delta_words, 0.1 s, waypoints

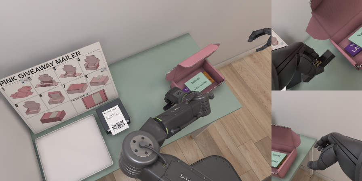R 523 767 570, -57 78 -24, -48 -8 88, 42, tips 13 12 105, 18 67 105, 3 67 105, -10 67 102, -23 69 92. L 165 839 336, 0 100 0, 57 0 -82, 15, tips 13 -24 105, 18 -51 105, 4 -51 105, -10 -49 102, -23 -47 92. Base. Camera 1738, 0 91 41, 100 0 0

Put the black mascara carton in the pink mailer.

R right 0 tipaway 0 open 1t500500500m500501501r500500500l500500500 L right 51 down 8 away 45 tipaway 0 close 14t500481494i499511496m499504498r500503499l500500500 B500501499
